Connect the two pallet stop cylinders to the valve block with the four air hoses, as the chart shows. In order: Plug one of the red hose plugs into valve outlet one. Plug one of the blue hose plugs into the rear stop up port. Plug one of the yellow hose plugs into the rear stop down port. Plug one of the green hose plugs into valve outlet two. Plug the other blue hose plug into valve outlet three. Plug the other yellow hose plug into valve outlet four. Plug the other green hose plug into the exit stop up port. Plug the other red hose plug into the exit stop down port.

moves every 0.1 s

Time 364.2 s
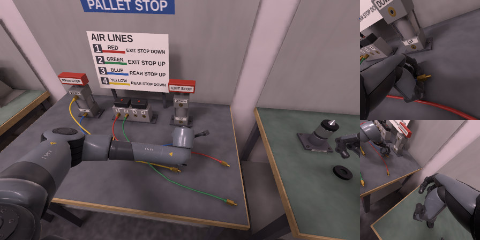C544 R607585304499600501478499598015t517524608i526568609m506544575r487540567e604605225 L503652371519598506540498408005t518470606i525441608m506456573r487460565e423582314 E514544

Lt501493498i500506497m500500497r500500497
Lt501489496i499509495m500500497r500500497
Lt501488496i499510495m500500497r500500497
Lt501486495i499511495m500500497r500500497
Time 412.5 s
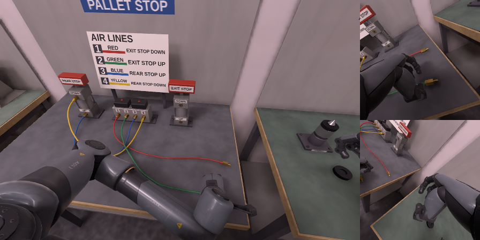C544 R607585304500600501478499598015t517524608i526568609m506544575r487540567e604605225 L531644308519598498498498400014t517475608i526433609m506456575r487460567e437592311 E514544

L506505494499503500500
L504503496e504499502
L502502497500501500500
hold
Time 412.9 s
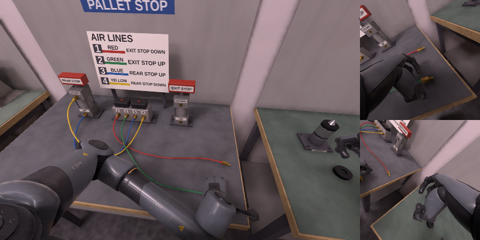C544 R607585304499600501478499598015t517524608i526568609m506544575r487540567e604605225 L532645306519598497496498400014t517475608i526433609m506456575r487460567e439592312 E514544

L500500500
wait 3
L499502500
L499505501500501500500
L500508501500502500500
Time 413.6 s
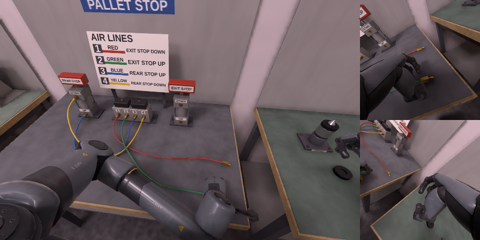C544 R607585304500600501478499598015t517524608i526568609m506544575r487540567e604605225 L532647307519598497495498400014t517475608i526433609m506456575r487460567e438592312 E514544

L500510501500502500500
L500511500
L500510500
L501508499
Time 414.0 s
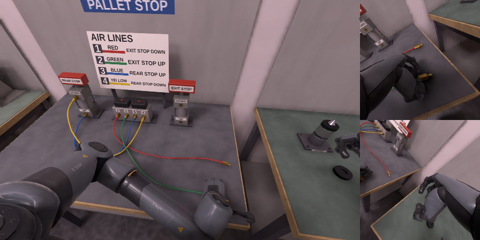C544 R607585304500600501478499598015t517524608i526568609m506544575r487540567e604605225 L532651307519598497493498400014t517475608i526433609m506456575r487460567e438593311 E514544

L500505500
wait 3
Lt500500501
Lt500498501i500502501
L499503500500500500500t500496501i500504501
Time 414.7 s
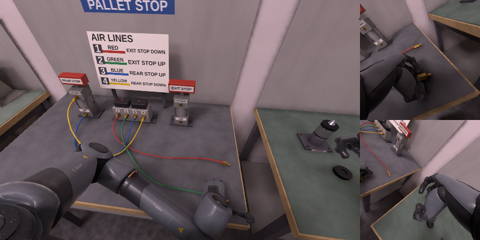C544 R607585304500600501478499598015t517524608i526568609m506544575r487540567e604605225 L533652307519598497493498400013t517475607i526433609m506456575r487460567e438594311 E514544

Li500505500
Lt500496500i500505500
Li500505500
Li500505500
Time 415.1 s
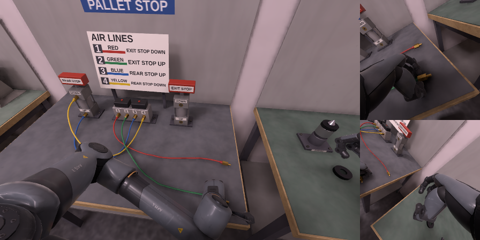C544 R607585304500600501478499598015t517524608i526568609m506544575r487540567e604605225 L533652307520598497493498400007t518471607i525439609m506456575r487460567e438594311 E514544

Lt499503500i500500501
Lt500499500i500502499m500500499r500500499
Lt500496499i500504498m500500497r500500497
Lt501492498i500506497
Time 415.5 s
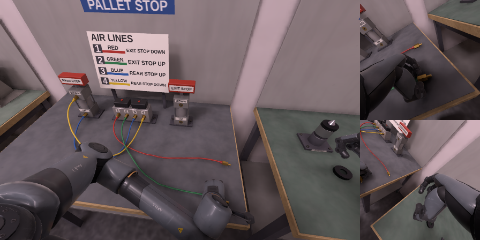C544 R607585304500600501478499598015t517524608i526568609m506544575r487540567e604605225 L532652307520598497493498400006t518471607i525441608m506456574r487460566e438594311 E514544

Lt501488496i499511494m500500497r500500497
Lt501488495i499511493m500500497r500500497
Lt502486495i499513493m500500497r500500497
Li499512494m500500497r500500497
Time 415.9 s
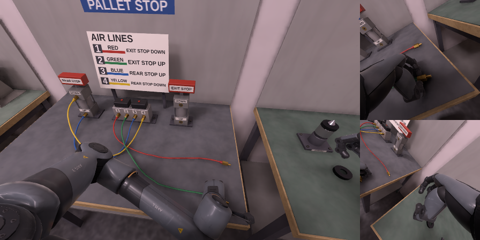C544 R607585304499600501478499598015t517524608i526568609m506544575r487540567e604605225 L533652307520598497493498400003t517469606i525443606m506456570r487460562e438594311 E514544

L499502501t503486495m500500497r500500497
Li499511495m500500497
Lm500500497r500499497
hold
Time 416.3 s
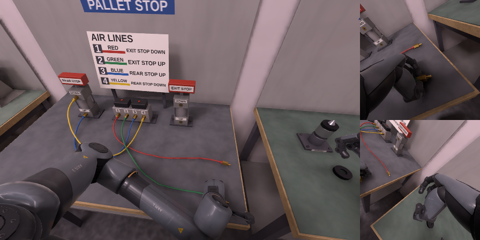C544 R607585304500600501478499598015t517524608i526568609m506544575r487540567e604605225 L533652307520598497493498400003t517469606i525443607m506456566r487459559e438594311 E514544

Lm500499498
hold
L499502501m500499498r500499499
L499501501
L500499501
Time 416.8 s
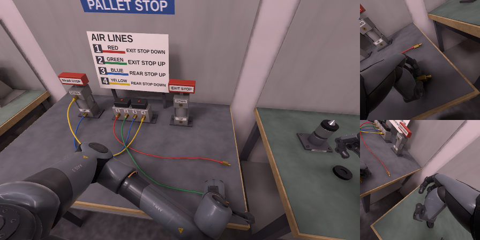C544 R607585304499600501478499598015t517524608i526568609m506544575r487540567e604605225 L533652307519598497493498400003t516469607i525443607m506455563r487458556e438594311 E514544

L500497501
L499495501t503487494i499509496r500499500e500495503
L499493500t503492496i499505498
L499493499t503494497i500504499
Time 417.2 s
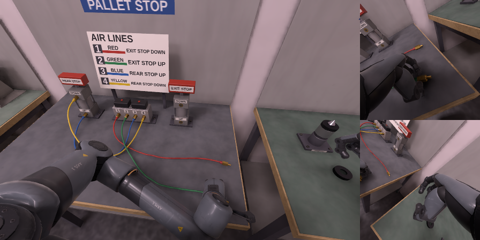C544 R607585304500600501478499598015t517524608i526568609m506544575r487540567e604605225 L532650307519598497493498400004t516469607i525443607m506455563r486457556e438593311 E514544

L499495500
L499496502500499501500
L498495503501498502500
L497493504501497503500
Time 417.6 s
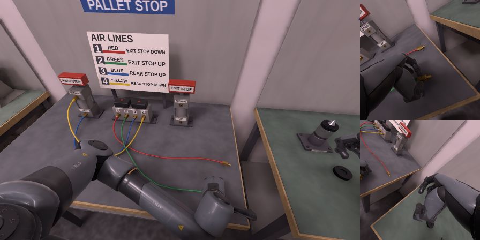C544 R607585304500600501478499598015t517524608i526568609m506544575r487540567e604605225 L531647308517598498496499400004t517469607i525442608m506455563r486457556e438592312 E514544

L496493505501496503500
L496494505501496503500
L497495505501497503500
L498496504
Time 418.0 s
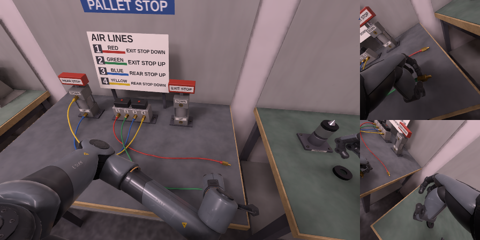C544 R607585304500600501478499598015t517524608i526568609m506544575r487540567e604605225 L530645310513599500501500400004t517469607i525442608m506455563r486457556e439592312 E514544

L499498503501499501500
hold
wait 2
L499500500 B500500499
R501500498 L497500501 B500500495
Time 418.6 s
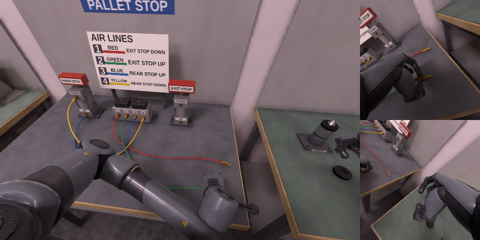C544 R607585304500600501478499598015t517524608i526568609m506544575r487540567e604605225 L530645311513599501501500400004t517469607i525442608m506455563r486457556e440592312 E514544

R503500496500501500500 L496500501500499500500 B500500490
R505500493500502500500 L497500501 B500500484
R506500492500502500500 L497500501500499500500 B500500482
R505500493500502500500 L495500501500498500500 B500500481
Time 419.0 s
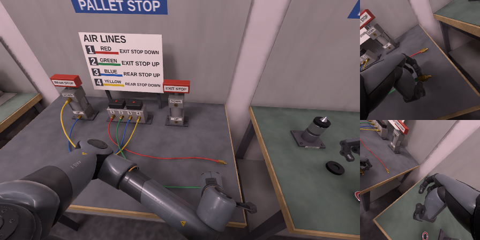C544 R609585301500600501481499598015t517524608i526568609m506544575r487540567e603605223 L528645311513599501503500400004t517469607i525442608m506455563r486457556e438592312 E514544

R502500496 L492500502500497500500 B500500483
L490500503500497500500e493497501 B500500485
R497499503500499500500 L490500503500497500500 B500500489
R496500506500498500500 L492500503
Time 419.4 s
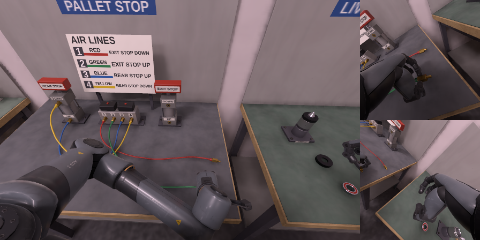C544 R609585301499600501481499598015t517524608i526568609m506544575r487540567e603605223 L524645312513599501507501400004t517469607i525442608m506455563r486457556e435591312 E514544

R495500508500498500500 L493500502500498500500
R494500507500498500500 L494500502500498500500
R495499505 L496500501
L498500500500499500500
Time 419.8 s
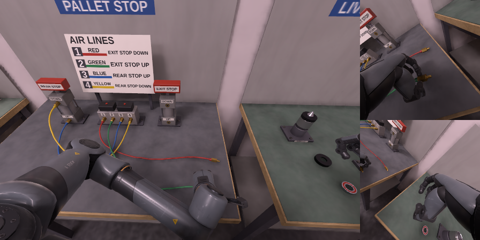C544 R607585303499600501478499598015t517524608i526568609m506544575r487540567e604605224 L522645313513599502509500400004t517469607i525442608m506455563r486457556e433591311 E514544

hold
hold
L499499500
L498498501500499500500
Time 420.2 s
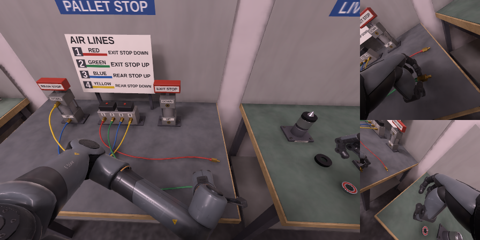C544 R607585304499600501479499598015t517524608i526568609m506544575r487540567e604605224 L521645313513599502510500401004t517469607i525442608m506455563r486457556e433591311 E514544

L497497504500497500500
L496497506500496500500
L495496507500496500500
L494495509500495501500
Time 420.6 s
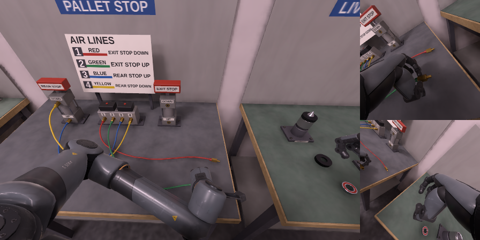C544 R607585304499600501479499598015t517524608i526568609m506544575r487540567e604605224 L519643316513599502516500401004t517469607i525442608m506455563r486457556e432591311 E514544

L493494512500493501500
L491494514500491500500
L490494516500490500500
L489493517500489501500
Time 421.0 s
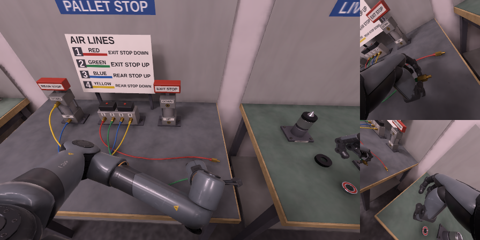C544 R607585304499600501479499598015t517524608i526568609m506544575r487540567e604605224 L516640322512599504530500405004t517469607i525442608m506455563r486457556e430591311 E514544

L487493518500488501500e497497501
L487493519501487501500
L487494520500486501500
L488495521500485501500
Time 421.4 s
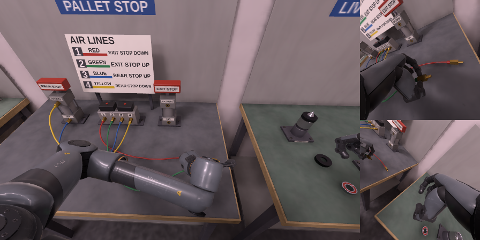C544 R607585304499600501479499598015t517524608i526568609m506544575r487540567e604605224 L510638330509599506549501413004t517469607i525442608m506455563r486457556e429591311 E514544

L486495522500485501500
L485495522500485501500t503493497i500504499
L484497523500485501500e499498501
L485498523501485501500e501494504
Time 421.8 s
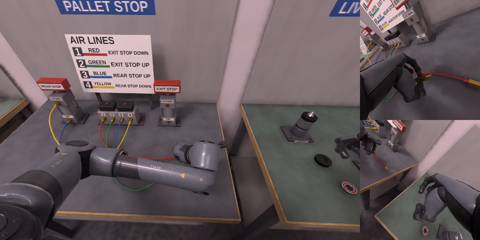C544 R607585304499600501479499598015t517524608i526568609m506544575r487540567e604605224 L503636340507599508567501426004t518469607i525442609m506455563r486457556e429591310 E514544

L486498524501484501500t502491497i499506498e501489508
L487499524500484500500e502486510
L487500524500485500500e502487509
L487502523501485500500t502490496i499509496e503489507
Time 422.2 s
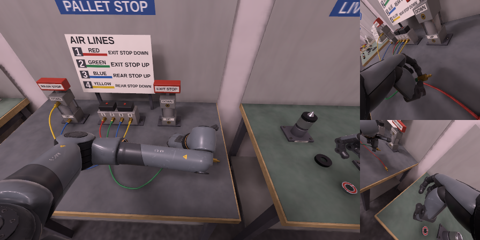C544 R607585304499600501479499598015t517524608i526568609m506544575r487540567e604605224 L497636350504599509583502444004t518468607i525442610m506455563r486457556e430586314 E514544

L487502523501485500500t502489495i499510495
L487502523500485501500t502491496i499509496e505494505
L486504522500485501500i499508496
L486505523501485500500t502490495i499509495
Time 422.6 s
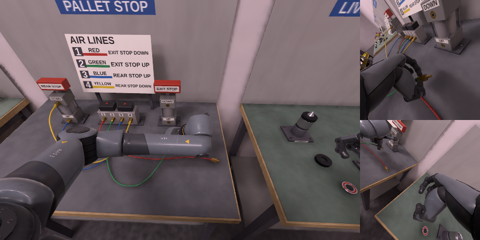C544 R607585304499600501479499598015t517524608i526568609m506544575r487540567e604605224 L492638360501599511594503465003t518468607i525442609m506455563r486457556e432583316 E514544

L488505522501485500500t503488495i499510495e508498503
L489504522501484500500t503487494i499512494
L489505522500484500500t503486493i499513493
L489506522500485500500t504484492i499514492
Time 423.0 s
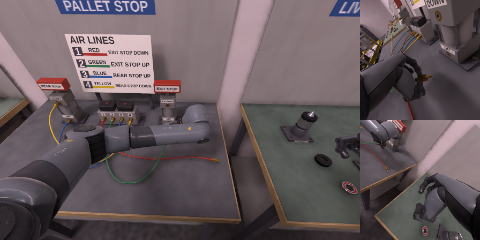C544 R607585304499600501479499598015t517524608i526568609m506544575r487540567e604605225 L487640369499599511599503489003t517468607i525443609m506455563r486457556e437583317 E514544

L491505521501486501500
L493505519501487501500
L494504517501488500500
L495504515502489500500
